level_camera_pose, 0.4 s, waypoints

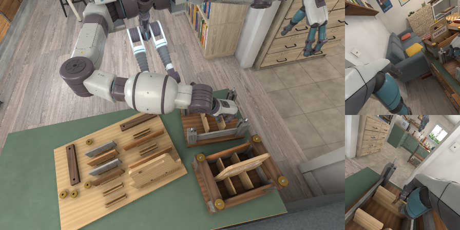R 176 691 368, 3 100 -3, 98 -2 18, 0, tips 21 49 153, 34 69 154, 9 69 154. L 477 477 605, 1 100 0, -34 0 94, 119, tips 21 14 152, 30 -130 154, 6 -130 154. Camera 1523, -6 86 50, 100 7 0
R544673342503600497598498518000t500500500i500500500m500500500 L619619401501600500466500594119t500500500i500500500m500500500

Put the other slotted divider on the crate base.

R544674342505600498598495518000t502531486i496484493m499483491
